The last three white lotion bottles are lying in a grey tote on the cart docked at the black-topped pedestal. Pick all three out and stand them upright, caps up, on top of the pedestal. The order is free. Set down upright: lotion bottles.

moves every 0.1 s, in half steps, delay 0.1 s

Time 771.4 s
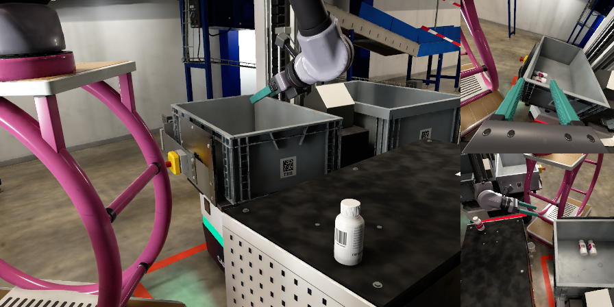C518 R518544495453544577580485558054e496439413

R481504552484470489500
R484508548485470487500
R485510546485470487500
R484510544487470484500
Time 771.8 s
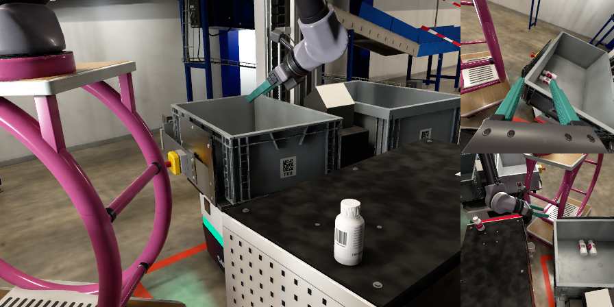C518 R515545505443554561566486574054e500435431

R485512546486472482500
R484512544486472482500
R484510544488470483500
R486510548490470482500
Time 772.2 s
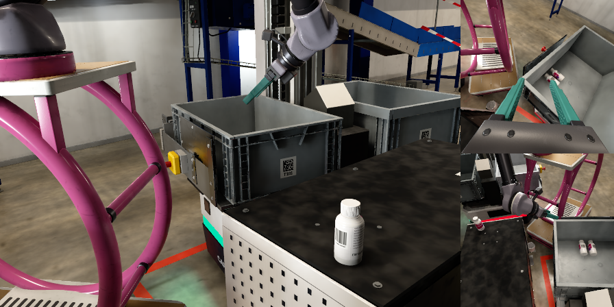C518 R512548516438568539544488589054e500433449

R487512551490472482500
R486510552491472480500
R487510549491472480500
R487510549491472480500
